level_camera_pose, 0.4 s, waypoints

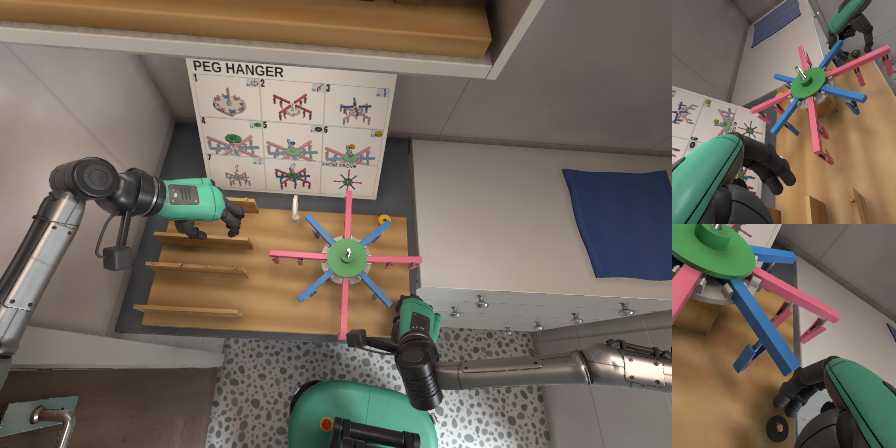R 172 706 85, -1 100 -1, 38 1 92, 38, tips 15 20 124, 23 73 125, 7 73 125, -10 41 66, -22 39 60. L -183 561 222, -1 100 -2, -95 -2 -31, 35, tips 15 -22 124, 24 -72 125, 6 -72 125, -10 -40 66, -21 -39 59. Base. Camera 747, 5 92 40, 100 -6 0
R543676271499600499538501592038t500500500i500500500m500500500r500500500l500500500 L454640306499600498405498469035t500500500i500500500m500500500r500500500l500500500 B500500500

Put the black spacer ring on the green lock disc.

R543676271499600499538501592013t500514500i500489500m500490500
